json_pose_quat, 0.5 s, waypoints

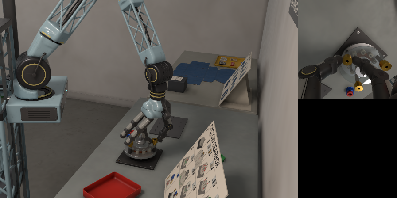R 549 -171 102, 0 0 -100, -97 -25 0, 20, tips 0 -23 176, 30 126 155, 0 20 180, -30 126 156. Camera 334 -1448 792, 13 92 -37, 99 -12 5
{"arm": {"position": [0.549, -0.171, 0.102], "rotation": [0.000, 0.790, -0.614, -0.001], "gripper": 0.020, "thumb": [0.000, -0.023, 0.176], "index": [0.030, 0.126, 0.155], "middle": [0.000, 0.020, 0.180], "ring": [-0.030, 0.126, 0.156]}}

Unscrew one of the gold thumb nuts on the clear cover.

{"arm": {"position": [0.550, -0.170, 0.103], "rotation": [-0.001, 0.990, -0.144, -0.001], "gripper": 0.005, "thumb": [0.000, -0.015, 0.173], "index": [0.030, 0.126, 0.156], "middle": [0.000, 0.015, 0.178]}}
